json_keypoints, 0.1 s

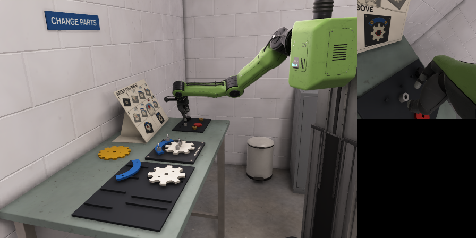R 405 -604 57, -22 3 -97, -23 -97 2, 16, tips 15 25 124, 15 69 126, 6 43 74, -10 40 66. Base. Camera 805 878 512, -23 -93 -29, -97 25 -5
{"arm": {"points": [431.7, -608.3, 173.9, 409.1, -586.7, 56.6, 400.8, -622.2, 57.3], "thumb": [14.9, 24.6, 124.3], "index": [14.9, 69.0, 125.5], "middle": [6.5, 43.1, 74.0], "ring": [-10.1, 40.1, 65.9]}, "base": [0.0, 0.0, 0.000]}

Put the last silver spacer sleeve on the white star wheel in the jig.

{"arm": {"points": [431.8, -607.9, 169.3, 409.7, -585.9, 51.9, 401.3, -621.7, 52.6], "thumb": [15.2, 24.4, 124.3], "index": [15.2, 68.6, 125.5], "ring": [-10.1, 40.1, 65.2]}}
